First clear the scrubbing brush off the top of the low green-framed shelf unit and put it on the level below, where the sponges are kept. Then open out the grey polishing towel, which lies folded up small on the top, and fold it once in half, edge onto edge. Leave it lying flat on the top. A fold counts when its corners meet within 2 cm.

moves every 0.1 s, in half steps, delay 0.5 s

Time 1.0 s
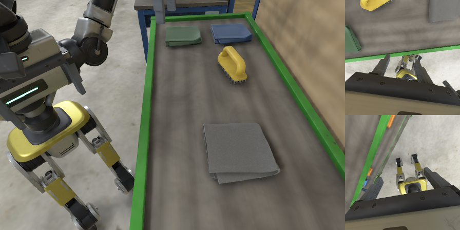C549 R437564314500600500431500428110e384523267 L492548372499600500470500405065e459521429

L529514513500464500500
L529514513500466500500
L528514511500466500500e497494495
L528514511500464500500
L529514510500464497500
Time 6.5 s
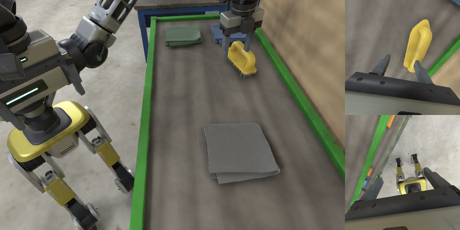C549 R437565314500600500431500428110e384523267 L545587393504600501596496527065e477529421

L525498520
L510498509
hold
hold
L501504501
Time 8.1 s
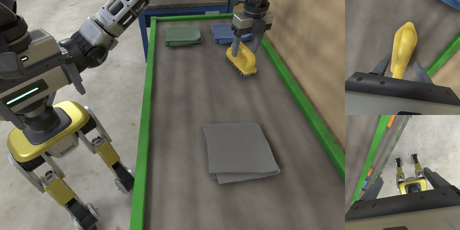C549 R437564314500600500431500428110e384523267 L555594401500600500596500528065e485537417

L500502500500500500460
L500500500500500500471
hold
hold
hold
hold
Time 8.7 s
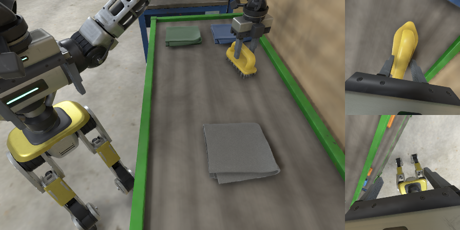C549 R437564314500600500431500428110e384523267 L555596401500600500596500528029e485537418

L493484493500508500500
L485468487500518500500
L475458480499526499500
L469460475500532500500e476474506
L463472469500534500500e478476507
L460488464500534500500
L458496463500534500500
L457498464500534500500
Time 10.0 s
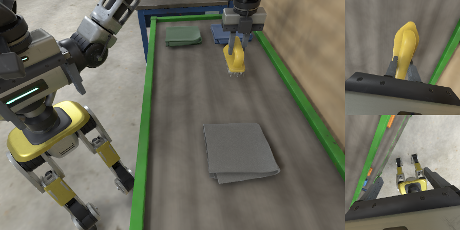C549 R437564314500600500431500428110e384523267 L544587391501600500600499491026e478531421

L455498463500534500500
L457498464501534501500
L457500464501534501500
L458500463499536501500
L457500461499536501500e494494497
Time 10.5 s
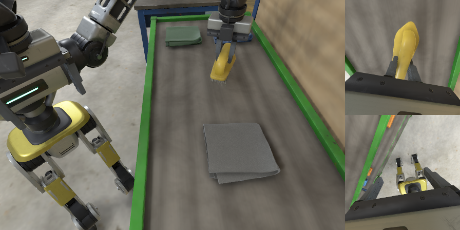C549 R437564314500600500431500428110e384523267 L532587381500600500591499460026e474529425

L457500464500534500500
L455500463500534500500
L455498463499534501500
L457500464499534501500
L463504467500530500500
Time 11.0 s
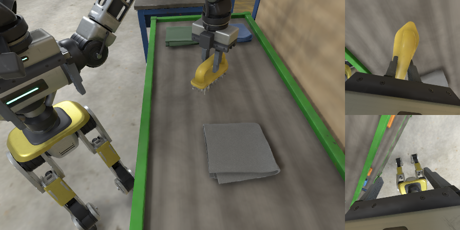C549 R437564314500600500431500428110e384523267 L521587371500600500574500432026e473529426

L467512471500526500500
L472520475500522500500
L475524477500518500500
L475526480500514500500
L478524483500512500500
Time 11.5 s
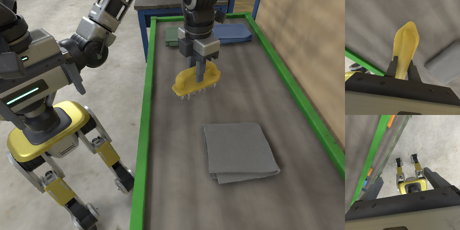C549 R437564314500600500431500428110e384523267 L509587362500600500549500413026e473527424

L488516489499508501500
hold
hold
hold
hold
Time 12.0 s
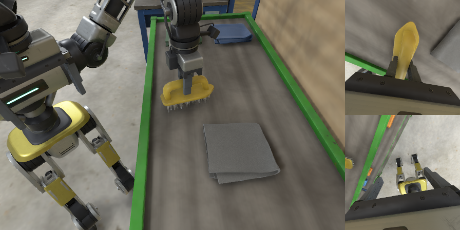C549 R437564314500600500431500428110e384523267 L501592355500600500531500405026e474527421

L500502500501500499500
L499506501
L499508501
L500508500
L500508500
L500500500
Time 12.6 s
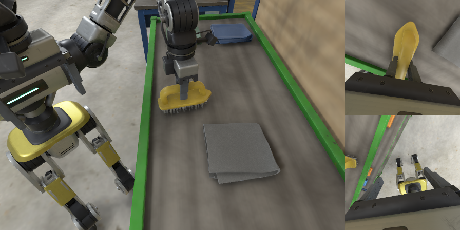C549 R437564314500600500431500428110e384523267 L500595353500600499527500404026e475527420

hold
hold
hold
hold
hold
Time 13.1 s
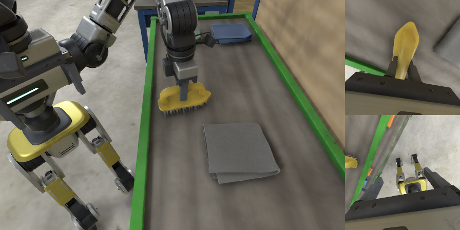C549 R437564314500600500431500428110e384523267 L500596354500600500527500404026e475527420

R515504508501494493460 L500500500500500500539
R529508515502488486460 L500496500
R542512525503482481460 L500478500
R551516530503476479474 L500456500
R557516532503474476500 L504442498501500499500
R557516532504476474500 L511440497503502497500
R558516534506476473500e517512502 L529444489501506493500e505494486
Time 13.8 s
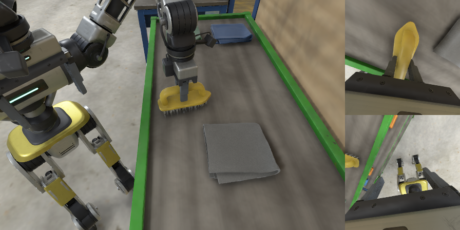C549 R439565315504600501433503426089e384523267 L500596354500600500527500404046e475527420

R558516534506474473500 L549450482502508489500e514500475
R558514534503474473500 L572458473502512483500e523502462
R556514534503474473500 L587462466503516479500e526500453
R556514534506474473500 L592462464504518477500e531504450
R557514535506474473500 L592462464503518476500e531508450
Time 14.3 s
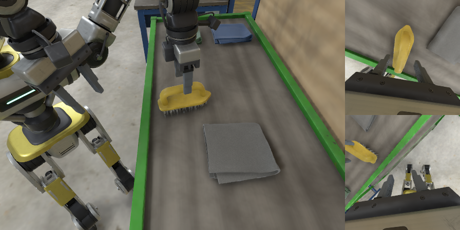C549 R453569323524597507452518414048e390527268 L501583353502600501526500403065e473525420

R557514535504476474500 L589466464503516476500e529512453
R554514535504476474500 L580468467503514479500e522510455
R554512535506474473500 L564474474502512483500e514506464
R556512534506474473500 L546480482501510487500e510506474
R551512533504476474500 L525490490e506506487
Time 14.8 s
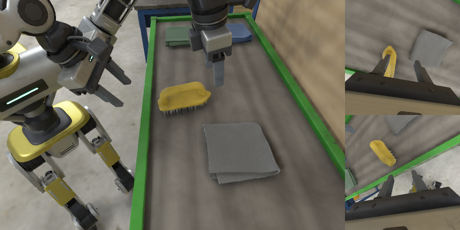C549 R468573333544588519480530407048e396531269 L522572345519598502513499401065e479525410

R547510531503478476500
R537508525503484481500 L500500500500500497500
R526506518504488487500
R513502509501494493500
R504500501500498497500
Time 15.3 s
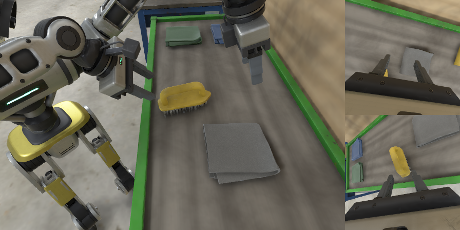C549 R483576342557575534510535407048e403539269 L539565338533594501502500400065e484527399

L500500500
hold
R503502503
R515516511
R528530520500502500500
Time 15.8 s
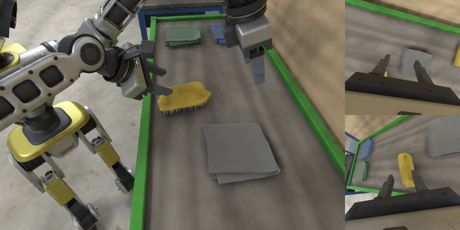C549 R490578347562567542525534409048e408546270 L539565338535594500502500400065e484528398

R537538528
R538540529
R534538525500502500500
R532536521
R529530518
R525526517
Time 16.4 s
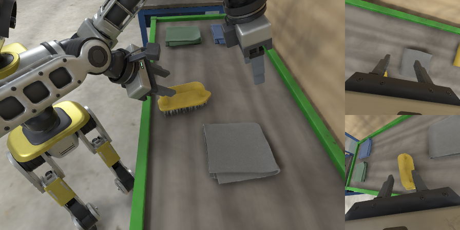C549 R493581349562567542525534409048e411547273 L539565338535594500502500400065e484528398

R515516511
hold
hold
hold
R500500500500500500460
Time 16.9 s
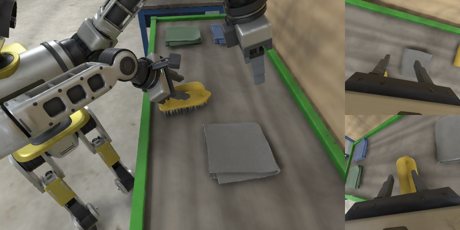C549 R503591355562567541524534409048e418553281 L539565338535594500502500400065e484528398

R500500500500500500460
R500500500500500500460
R500500500500500500490
R500500500500500500490
R500500500500500500490
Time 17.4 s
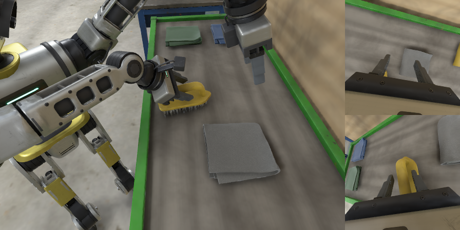C549 R504593357562567541524534409048e419555283 L539565338535594500502500400065e484528398

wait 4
R500476500
R496452496
R479442481501498499500
R460450464
R442470445500496500500
R432488439
R427500435500496500500e440490420
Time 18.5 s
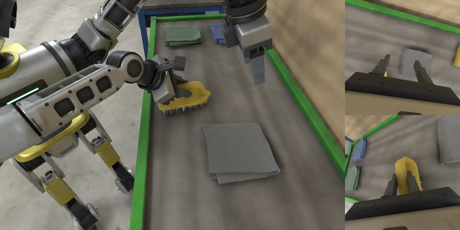C549 R504591357562567541524534409026e419554283 L539565338535594500502500400065e484528398

R426502433501496501500e435494423
R425502430500496503500
R426502433499496501500
R426502433500496500500
R426500433500496500500
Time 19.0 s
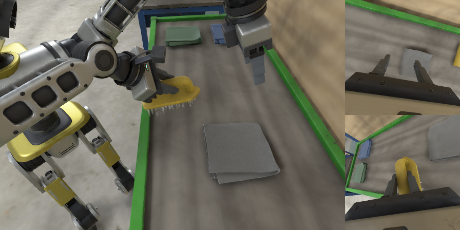C549 R493581346562566543526534410026e410549270 L539565338535594500502500400065e484528398

R427500432501496501500
R427502432500496503500
R426502433499496501500e410526457
R427500435500496500500e405522466
R430500437500496500500
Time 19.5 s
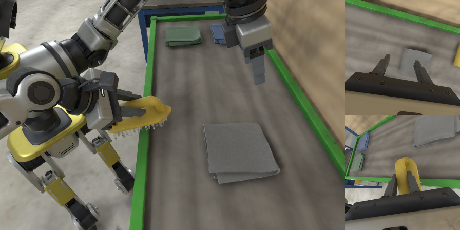C549 R473581329560566545529534411026e391550251 L539565338535594500502500400065e484528398

R436502443500496500500
R449502455
R463502467
R481500483499498501500
hold
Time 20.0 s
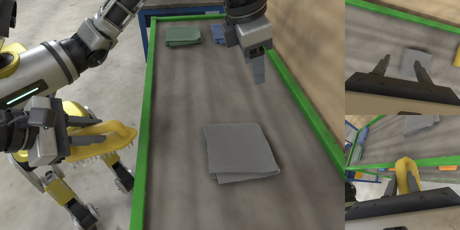C549 R454581311559566547532534412026e367556238 L539565338535594500502500400065e484528399

hold
hold
L500500500
R500508500e497508500 L500508500e501510499
R500524500e497524500 L500524500e501526499
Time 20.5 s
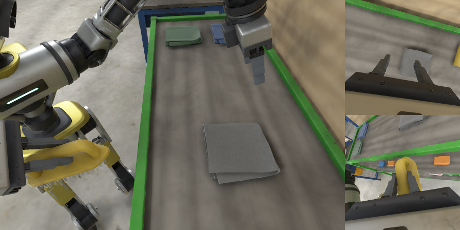C549 R441581300558566548533534412026e351563235 L539565338535594500502500400065e484528399

R500540500e497540500 L500542500e501540499
R501550499e499548499 L500552500e501546501
R500554500e499550499 L500554500e501546501
R500550500e499548499 L500550500e501544501
R499542499e497542500 L500544500e500542500
R500538500e497540500 L500538500e501542499
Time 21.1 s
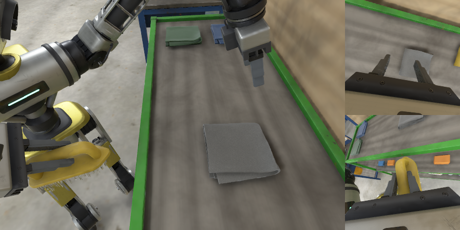C549 R442584300557566548534534412026e351565235 L539567338535594500502500400065e485530398

R500530500e500538500 L500530500e498540496
R500516500 L500516500e498526496
hold
hold
hold
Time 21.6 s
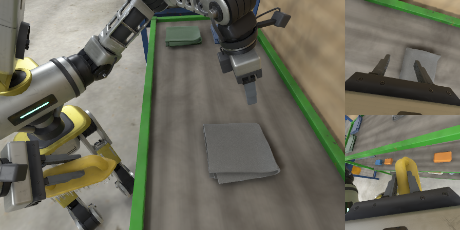C549 R442597300557566548534534412026e351577235 L539581338535594501502500400065e485542399

hold
R500524508
R500550518
R499574528
R499588531e514526496
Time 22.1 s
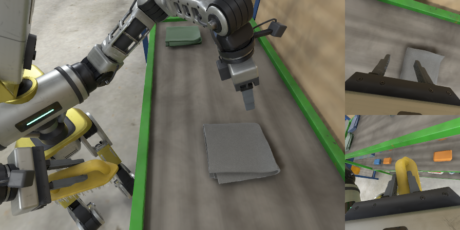C549 R442601300558566548533534412026e352582235 L539584338535594500502500400065e484548398

R499596534e521528497
R498598536e524532497
R499598537
R500598535
R506596535
